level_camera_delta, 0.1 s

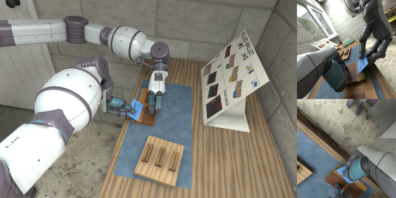R -44 592 568, 83 54 12, -55 82 14, 0, tips 25 52 153, 29 65 154, 6 65 153. L 50 601 587, -4 94 -34, -2 34 94, 0, tips 30 -55 100, 26 -60 154, 8 -54 94. Base. Camera 632, 4 67 74, 100 -5 0

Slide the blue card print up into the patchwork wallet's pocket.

R501500501494497500500t501524489i500481491m500493497 L500501500t500500500i500502499m500500500 B500500500
